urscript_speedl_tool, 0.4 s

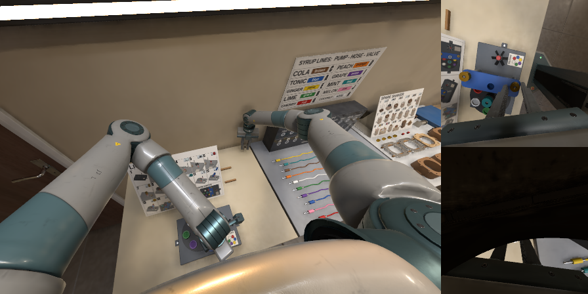R 167 772 646, 0 100 0, 100 0 -7, 29. L -16 673 81, 1 100 0, 60 -1 -80, 35. Base. Camera 813, 0 76 64, 100 0 0

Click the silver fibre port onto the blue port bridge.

speedl(in_tool([-0.210, -0.043, -0.050, -0.01, 0.00, 0.13]), a=5) # right
rq_move(255) # right
speedl(in_tool([-0.069, -0.108, -0.030, 0.01, 0.00, -0.09]), a=5) # left
rq_move(185) # left
set_base([0.000, 0.000, 0.000])
